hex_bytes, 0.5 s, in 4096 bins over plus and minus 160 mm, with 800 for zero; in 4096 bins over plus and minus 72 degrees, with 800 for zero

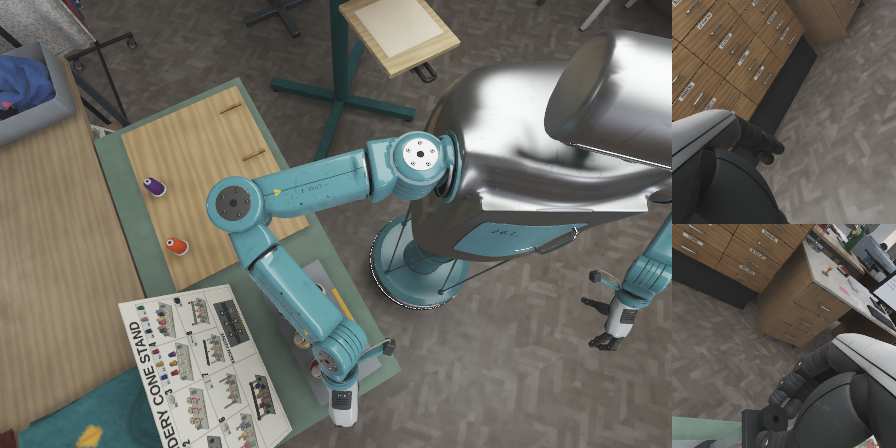R 1 737 -135, 0 100 0, -6 0 -100, 23, tips 15 28 124, 21 66 126, 4 66 125. L 681 942 9, 0 100 0, 2 0 100, 96, tips 15 12 123, 21 -106 124, 4 -106 125. Base. Camera 928, -3 95 31, 100 3 0

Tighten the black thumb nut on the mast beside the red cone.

802806811800805BDCF2881B87E7CB7F67C77E280C80B7F6800800800800800800000800800800800800800800800800800800800
